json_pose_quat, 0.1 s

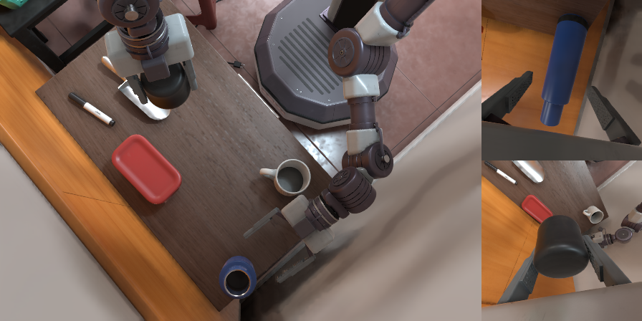R 638 56 434, 12 25 -96, -91 42 0, 71. L 690 374 146, 94 -6 -34, 6 100 0, 104. Camera 696 305 1178, -9 -11 -99, -75 66 0
{"right": {"position": [0.638, 0.056, 0.434], "rotation": [0.117, -0.532, 0.835, 0.075], "gripper": 0.071}, "left": {"position": [0.690, 0.374, 0.146], "rotation": [0.575, 0.024, 0.818, -0.018], "gripper": 0.104}}

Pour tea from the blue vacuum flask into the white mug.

{"right": {"rotation": [0.116, -0.532, 0.836, 0.074], "gripper": 0.062}, "left": {"position": [0.718, 0.371, 0.139], "rotation": [0.575, 0.024, 0.818, -0.017]}}
